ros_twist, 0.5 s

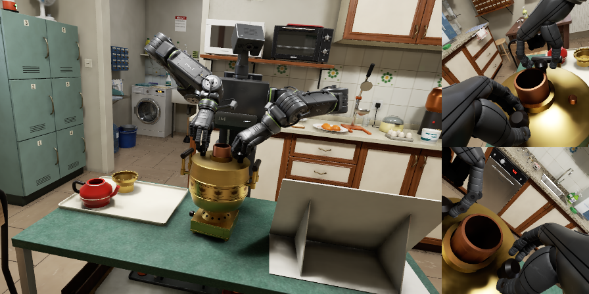R 550 -58 280, 0 0 -100, 99 -12 0, 34, tips 14 16 105, 20 63 105, 5 63 105, -9 34 53, -18 33 48. L 570 63 278, -31 -21 -93, -58 82 0, 20, tips 13 -23 104, 20 -55 105, 5 -56 105, -9 -36 47, -18 -36 43. Base. Camera 1371 96 532, -95 -12 -29, -15 99 8

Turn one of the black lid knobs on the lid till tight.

right_twist: {linear: {x: 0.000, y: -0.005, z: 0.000}, angular: {x: -0.01, y: 0.00, z: 1.11}}
right_gripper: {position: 0.022}
right_thumb: {thumb_x: -0.001, thumb_y: 0.012, thumb_z: 0.000}
right_index: {index_x: 0.000, index_y: -0.014, index_z: 0.000}
right_middle: {middle_x: 0.000, middle_y: -0.013, middle_z: 0.000}
right_ring: {ring_x: 0.000, ring_y: -0.002, ring_z: 0.006}
right_little: {little_x: -0.001, little_y: 0.000, little_z: 0.002}
left_twist: {linear: {x: 0.000, y: -0.001, z: 0.000}, angular: {x: 0.00, y: 0.00, z: 0.00}}
left_gripper: {position: 0.005}
left_thumb: {thumb_x: -0.004, thumb_y: 0.006, thumb_z: 0.003}
left_index: {index_x: 0.001, index_y: -0.004, index_z: 0.001}
left_middle: {middle_x: 0.000, middle_y: -0.004, middle_z: 0.001}
left_ring: {ring_x: 0.000, ring_y: 0.000, ring_z: 0.000}
left_little: {little_x: 0.000, little_y: 0.000, little_z: 0.000}
cmd_vel: {linear: {x: 0.000, y: 0.000}, angular: {z: 0.000}}
